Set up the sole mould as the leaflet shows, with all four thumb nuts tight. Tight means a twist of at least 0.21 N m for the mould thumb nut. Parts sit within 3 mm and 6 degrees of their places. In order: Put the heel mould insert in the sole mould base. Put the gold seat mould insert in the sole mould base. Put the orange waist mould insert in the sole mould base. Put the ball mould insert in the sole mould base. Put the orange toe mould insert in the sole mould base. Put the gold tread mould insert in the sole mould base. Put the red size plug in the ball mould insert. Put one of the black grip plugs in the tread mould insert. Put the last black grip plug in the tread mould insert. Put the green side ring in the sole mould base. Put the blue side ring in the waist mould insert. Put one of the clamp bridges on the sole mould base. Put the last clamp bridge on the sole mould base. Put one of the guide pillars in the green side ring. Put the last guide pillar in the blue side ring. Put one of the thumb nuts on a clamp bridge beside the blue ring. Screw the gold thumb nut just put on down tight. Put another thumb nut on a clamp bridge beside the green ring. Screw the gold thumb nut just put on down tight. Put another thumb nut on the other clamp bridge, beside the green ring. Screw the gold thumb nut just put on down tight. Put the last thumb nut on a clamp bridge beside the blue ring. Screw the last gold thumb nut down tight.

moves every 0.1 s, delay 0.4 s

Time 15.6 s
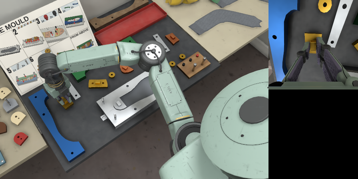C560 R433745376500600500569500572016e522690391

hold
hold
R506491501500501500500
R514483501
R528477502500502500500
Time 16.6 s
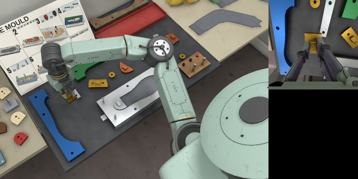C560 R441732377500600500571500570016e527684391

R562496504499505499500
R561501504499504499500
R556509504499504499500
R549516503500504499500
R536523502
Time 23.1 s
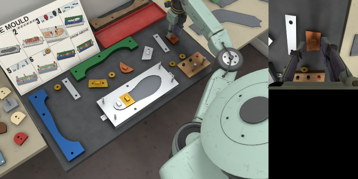C560 R556745471500600500582500557039e593697389

R500505500
R500502500500500500500
hold
hold
hold
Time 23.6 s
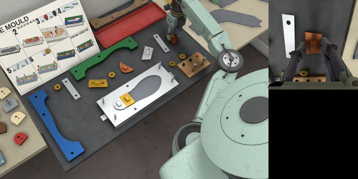C560 R556749470500600500582500558039e594700389

hold
hold
R500499500
R500494500
R499488500
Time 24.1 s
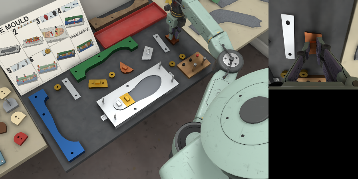C560 R556750470500600500582500558016e594700389

R499480500
R500476499
R500479499
R499485499
hold
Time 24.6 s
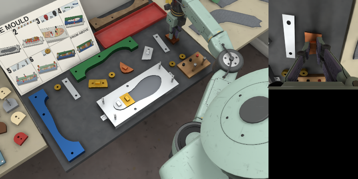C560 R556748471500600500582500558016e594699389

R500497500
hold
hold
hold
R498490495500495500500
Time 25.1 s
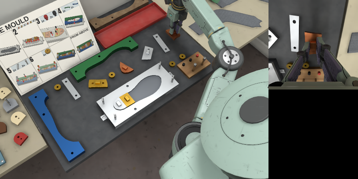C560 R556739470500600500582500558016e592695389

R495481488500488500500
R489476476500475500500
R483479465500464500500
R479482458500457500500
R477484454499452500500e517488485
R476488451499450500500e514488487
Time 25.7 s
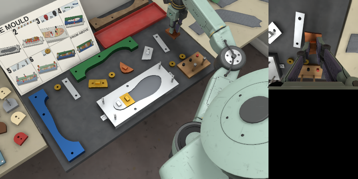C560 R554734467500600500573500568016e593693388

R476491451499451500500e512495490
R476494452499450500500
R478497453499450500500e508495492
R478499453498450500500e506493493
R477499452498449500500e503500498
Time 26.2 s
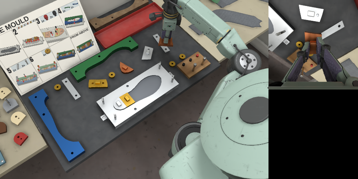C560 R542727443500600501498499600016e602687381

R476500452499449500500e500504502
R475502452499450500500e498497500
R475504452499450500500e495499503
R475506453499451500500e492509510
R476510455499453500500e490508511
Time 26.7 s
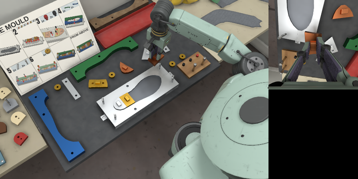C560 R531726421500600501424500566016e607686377

R478514458499457500500e490499507
R483517466499465500500e491502507
R487518475499473501500e491510509
R491517485499484501500
R495513493500493500500
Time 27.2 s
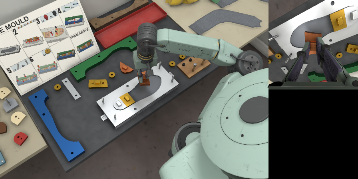C560 R516730394500600501404501472016e604687380

R498507497
R500502500
hold
hold
R499501501
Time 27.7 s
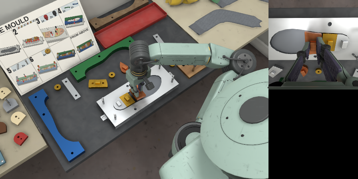C560 R510738384500600500419500441016e600691384

R497504501
R497506501
R499505501
R500504501
R500503500
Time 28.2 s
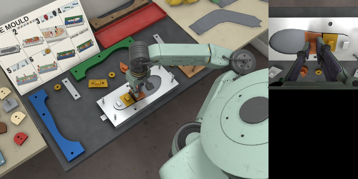C560 R510740385500600501419500441016e600691384

R500502500
R500501500
R499502499
R498503499500500500500
R498503499
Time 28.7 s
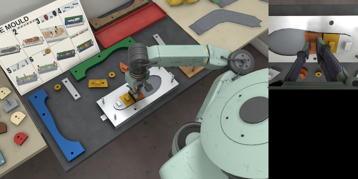C560 R510743385500600500419500441016e599693385

R498502499
hold
R499500499
hold
hold
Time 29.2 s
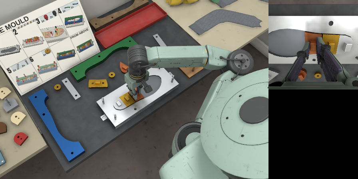C560 R509744384500600500419500441016e599693385

R500501500500500500517
hold
hold
hold
hold
hold
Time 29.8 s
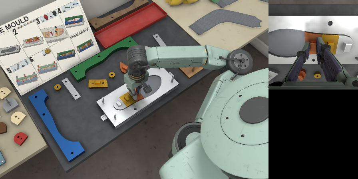C560 R509744384500600500419500441018e598693385

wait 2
R500488500
R500477500
R501470503500502500500
R503469511499505500506
R507477529499511500500
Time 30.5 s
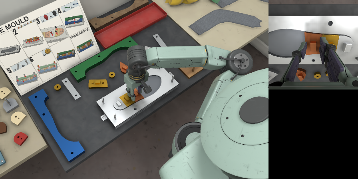C560 R509745384500600500419500441033e598693385

R511487548500518500500
R513497560500524500500
R514504563501525500500
R515509564501525500500e498500501
R516512564501525499500
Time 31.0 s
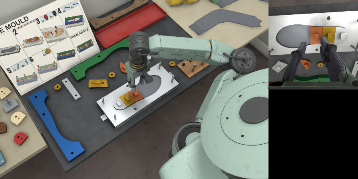C560 R510731390500600500415500448039e599688383

R514516561501524499500
R511520556501522500500
R509522547502518500500
R506522535502514500500
R503519520501508500500
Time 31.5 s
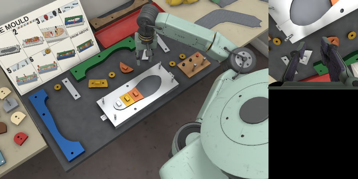C560 R519733423500600499400500491039e598688384

R501514509501504500500
R501508504
hold
hold
hold
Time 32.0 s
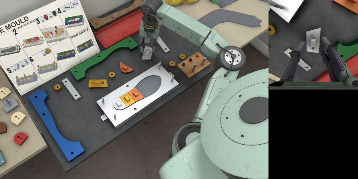C560 R524743445500600499402500520039e593693388

R499506499
R499512499
R500512499
R500507500500499499468
hold
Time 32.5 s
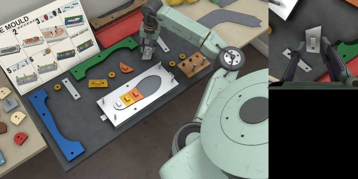C560 R524745446500600500402500522039e593694388

R499501500500500500500
hold
hold
hold
hold
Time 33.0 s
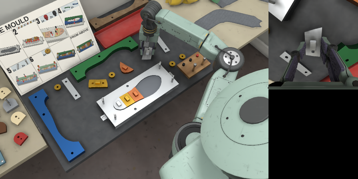C560 R524749446501600500402501521036e593696389

hold
R500499500
R500494500
R500488500
R500481499
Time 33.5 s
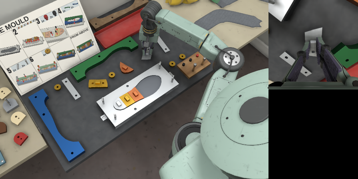C560 R524750446500600500402500521016e593696389

R500478499
R500481499
R500487500
R500493500
hold
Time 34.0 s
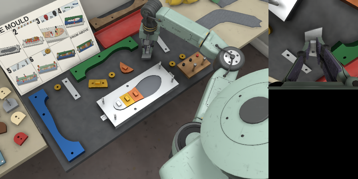C560 R524746446500600500402500521016e593694388

hold
hold
R500496494500508500500
R499492486500519500500
R498490476500531500500
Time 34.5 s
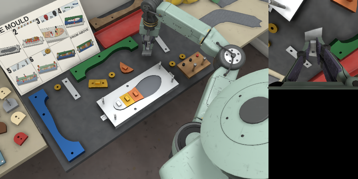C560 R524739445500600500402500521016e592691388

R497491467500541500500
R497491461500547500500
R496491458500550501500
R497493457499552501500e513484485
R497496458499552501500e510489488
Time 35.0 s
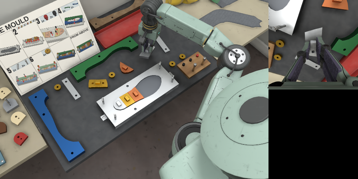C560 R523737439500600500412500547016e595688386

R496499459499552500500e510495491
R495500458499552500500e508498493
R495501460499549500500e507505497
R496504463499546500500e507512501
R497507468499540501500e507507499
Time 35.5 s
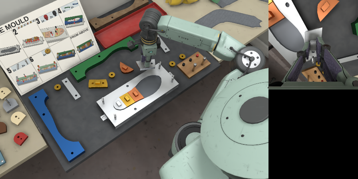C560 R521733417500600501484499599016e602679378

R498509475499532500500e503506501
R498510484500520500500e502513505
R498511491500511500500e501513505
R499506497
R500502499499501500500
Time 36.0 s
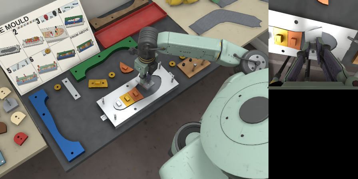C560 R518735396500600500570500571016e606681375

hold
hold
R501504500
R501508499
R501508500
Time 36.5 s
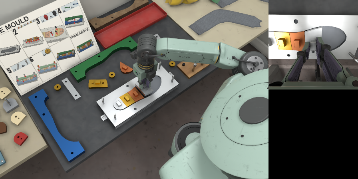C560 R517739392500600500580500560016e606685377

R501504500
R501502500
R500501500
R499502500
R499503500
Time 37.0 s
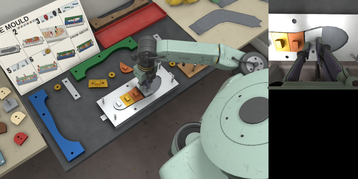C560 R518742392500600499580500560016e607686377

R499503499
R498502498
R498501498
hold
hold
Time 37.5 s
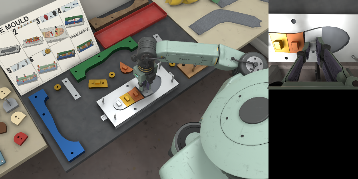C560 R518743392500600500580500560016e607687377

hold
R500500500500500500517
hold
hold
hold
hold
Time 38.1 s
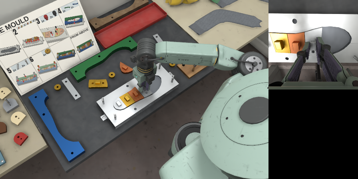C560 R517744391500600500580500560016e606687378

hold
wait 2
R501491500
R501481500
R499472501
R496469505500499500506
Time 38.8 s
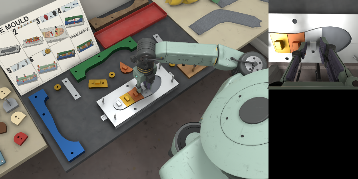C560 R517744391500600500580500560033e606687378

R488477517500494500500
R479488530500490500500
R471502540500487499500
R468512543500487500500
R469519542501487500500
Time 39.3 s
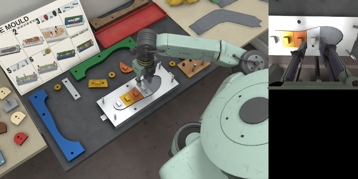C560 R517733392500600500580500560035e605682377

R474522537501488501500
R480522528501491501500
R486521519501494501500
R491517512
R496512506502499500500
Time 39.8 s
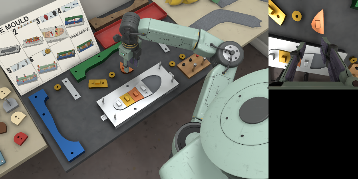C560 R501736415501600499563500578039e588685388

R499507502501499500500
hold
hold
hold
R500506500
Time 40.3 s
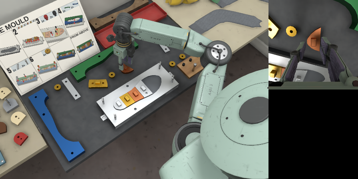C560 R496744422500600500556500583039e581691393

R500513500
R500513500500501500500
R500508500500501500468
R500504500
hold
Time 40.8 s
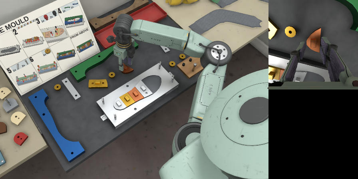C560 R496746422500600500556500583039e581692393

hold
hold
hold
hold
hold
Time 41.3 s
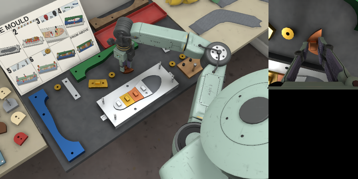C560 R496750422500600500557500582021e581694393

R500499500
R500495500
R500488500
R501481500
R501477500
R500480500
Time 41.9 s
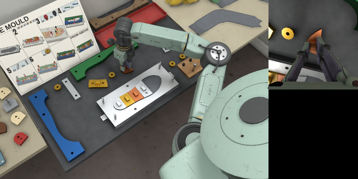C560 R496750422500600500557500582016e581694393

R500486500
R500493500
hold
hold
hold
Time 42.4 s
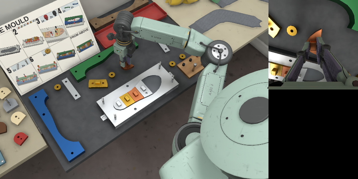C560 R496741423500600500557500582016e581690392

R503496499501492500500
R507492497501483500500
R513491494500472500500
R517492492499463500500
R520492491499457500500
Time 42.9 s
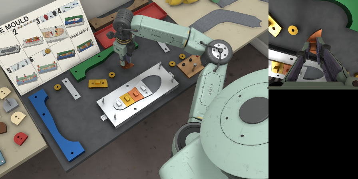C560 R496739423500600500556500583016e581689392

R522492490500453500500e520497491
R523493489500451499500e521496490
R522493490500452499500e519500491
R521496490500452499500e520496488
R521496490500452500500e521499488
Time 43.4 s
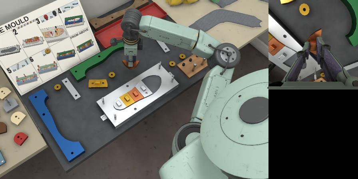C560 R503736419499600500504500600016e588691390

R521496489499453500500e519495487
R522498489499452499500e520499487
R522499489500451499500e520499486
R521500489500452500500e520501486
R520501490500455500500e519501486
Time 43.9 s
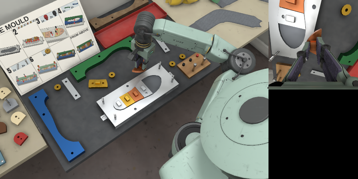C560 R516733413500600501418499558016e599690384

R518504491500458500500e516499486
R514507493500465499500e513504490
R512510494500472499500e510512495
R507510496500482500500e507513498
R503509498499490500500e503508500
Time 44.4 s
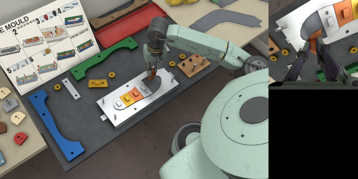C560 R527733407499600501403500474016e610690376

R501506499
R500502500500499500500
hold
hold
R501504500
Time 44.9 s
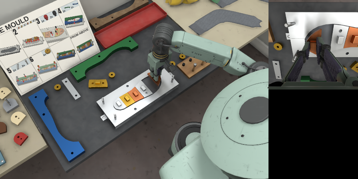C560 R532739404500600500420500440016e615694373

R501509500
R501509500
R500504500
R500502500
hold
